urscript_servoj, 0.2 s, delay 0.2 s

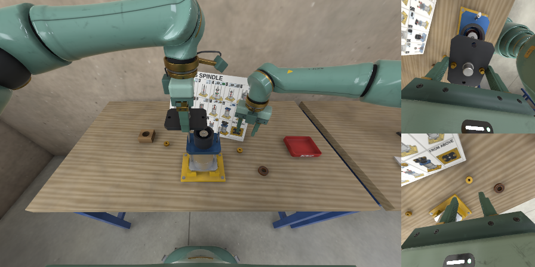R joints 111 34 -112 92 -106 89 -129, 530 -180 154, -1 0 -100, -38 -93 0, 48. L joints 115 19 -89 97 145 -117 28, 452 40 299, -1 1 -100, -100 -1 1, 84. Torso joints 293. Base. Head 0 48. Camera 163 0 546, 67 0 -74, 0 -100 0
servoj([1.9327, 0.5903, -1.9554, 1.6080, -1.8549, 1.5463, -2.2465]) # right
rq_move(143) # right
servoj([2.0145, 0.3261, -1.5535, 1.6889, 2.5371, -2.0338, 0.4972]) # left
rq_move(61) # left
set_torso([0.293])
set_base([0.000, 0.000, 0.0000])
set_head([0.0014, 0.8386])

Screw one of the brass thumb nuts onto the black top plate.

servoj([1.7751, 0.5640, -2.0092, 1.5327, -1.8993, 1.3689, -2.5126]) # right
servoj([1.9795, 0.1819, -1.5611, 1.5959, 2.4720, -1.9817, 0.5142]) # left
rq_move(84) # left
set_base([0.000, 0.000, 0.0002])
